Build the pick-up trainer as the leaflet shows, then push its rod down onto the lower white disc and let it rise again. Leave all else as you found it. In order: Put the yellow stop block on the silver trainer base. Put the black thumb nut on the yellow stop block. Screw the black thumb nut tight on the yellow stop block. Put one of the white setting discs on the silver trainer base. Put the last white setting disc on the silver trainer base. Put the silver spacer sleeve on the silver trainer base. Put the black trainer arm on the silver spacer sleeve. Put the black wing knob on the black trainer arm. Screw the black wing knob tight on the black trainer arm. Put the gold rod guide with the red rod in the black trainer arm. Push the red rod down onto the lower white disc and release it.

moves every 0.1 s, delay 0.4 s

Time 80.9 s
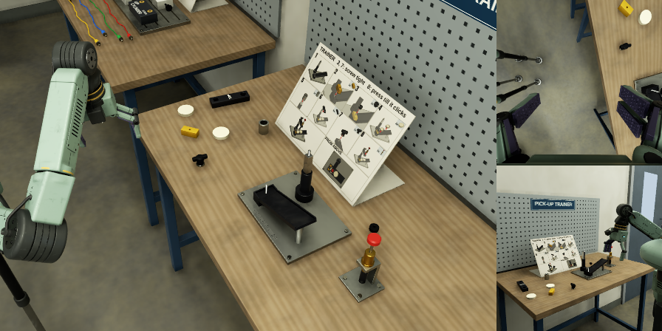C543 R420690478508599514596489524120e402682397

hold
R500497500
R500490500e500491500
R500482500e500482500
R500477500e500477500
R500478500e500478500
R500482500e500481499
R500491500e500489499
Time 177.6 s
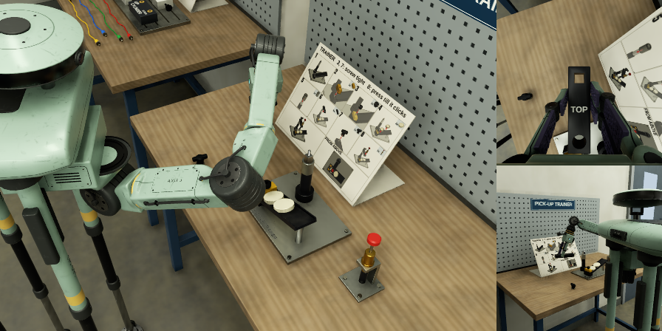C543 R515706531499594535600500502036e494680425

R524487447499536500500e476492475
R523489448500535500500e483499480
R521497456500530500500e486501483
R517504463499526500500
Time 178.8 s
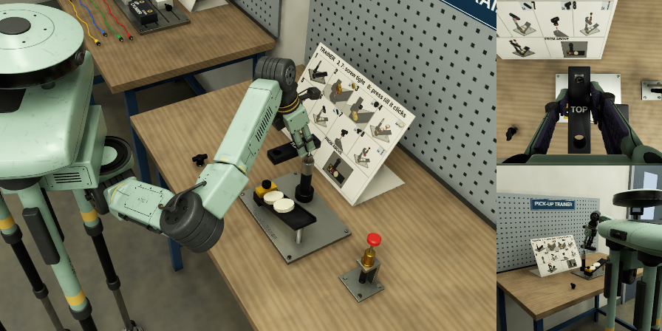C543 R535699485530594517548500412036e476677402

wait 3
R500502499
R499504499
R499508499
R499511500
R500513500
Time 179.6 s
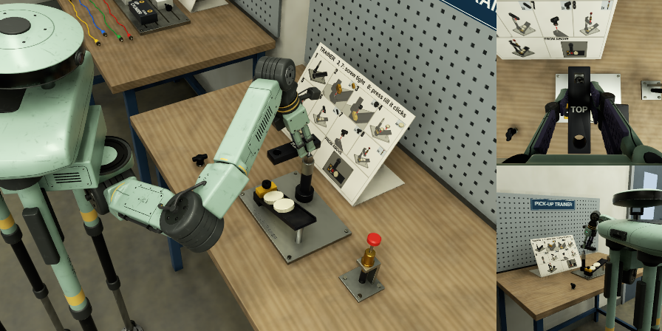C543 R535699485530594517548500412036e476677402

R500512500
R500511500
R499511500
R499510500
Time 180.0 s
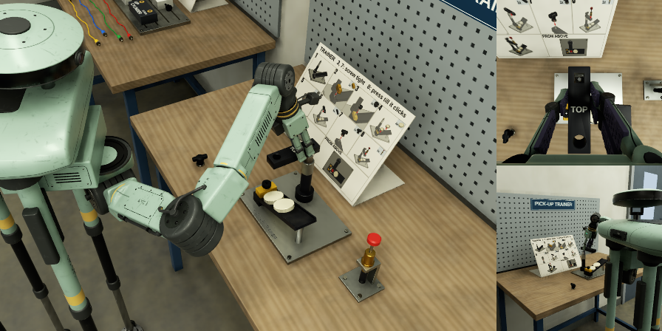C543 R535704485530594517548500412036e476679401

R501512500
R500507500
R500504500
hold
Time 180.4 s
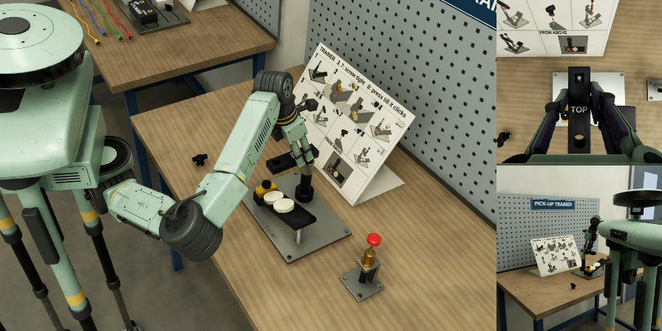C543 R535708485531594517548500412036e476682400

hold
hold
R500500500500500500515
R500500500500500500512
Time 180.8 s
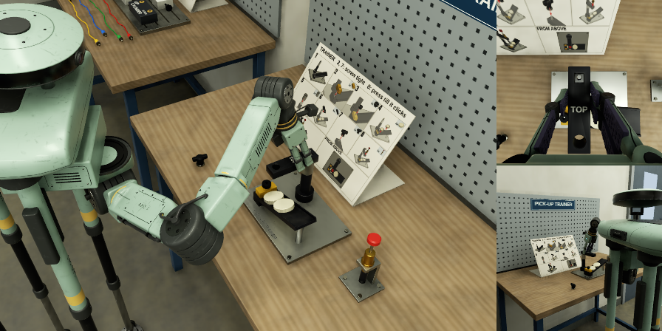C543 R535711485530594517548500412036e476683399

hold
hold
hold
hold
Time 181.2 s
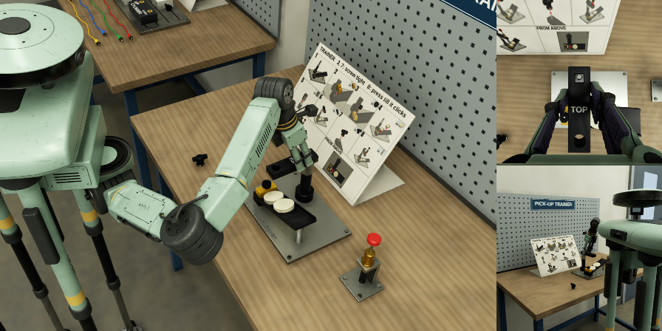C543 R535711485530594517548500412042e476683399

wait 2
R499493501
R497485502499500501500
R489477507499500502500
R478477513498499503508
R466486520498499504500
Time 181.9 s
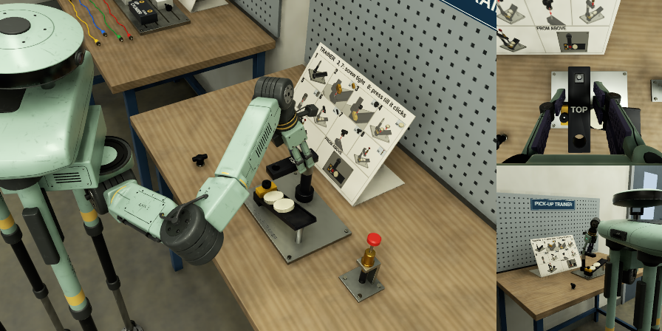C543 R535710485530594517548500412048e476682399

R457499524497499505500
R453509527497499506500e507492513
R451514529497498506500e518504517
R452517528497498506500e520506519
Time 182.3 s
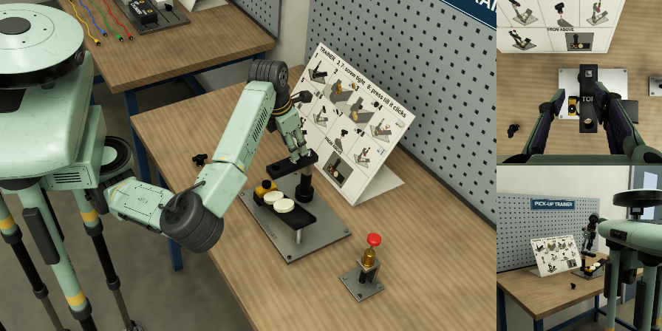C543 R527702490526595515549500413054e476675404

R452520528497499506500
R452521527497499506500e513494522
R452523527497499507500e522505528
R454525527497498507500e524507531
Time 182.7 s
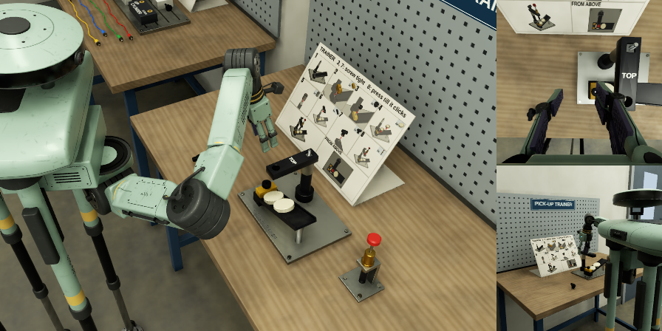C543 R507707501519598511550500414056e481675410

R455527527497498507500e526511536
R455528526497499506500e525512539
R458530524497499506500e521509538
R465533520497499506500e515505532
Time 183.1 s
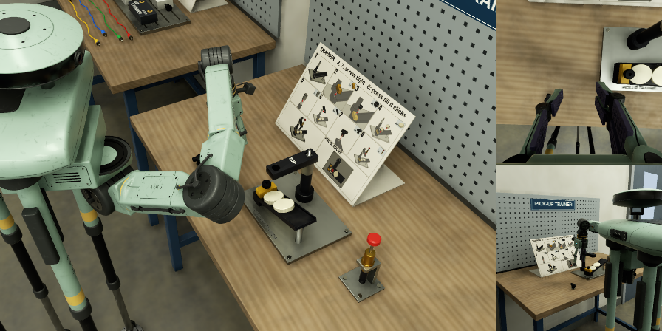C543 R487716512511599506552500414056e489675421

R473532515498499505500e515513526
R484525508499499503500e514520519
R493517504500499502500e511521511
R498508501
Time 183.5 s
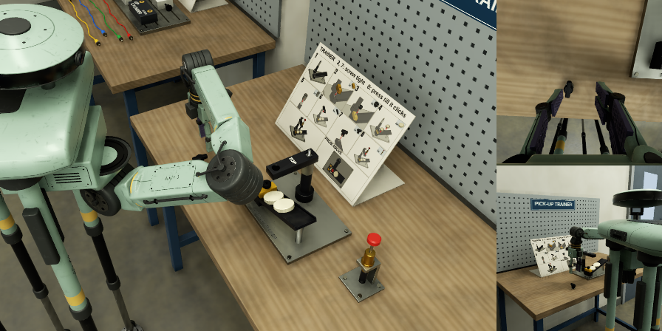C543 R470729522503600501553499415056e497677436

hold
hold
hold
hold
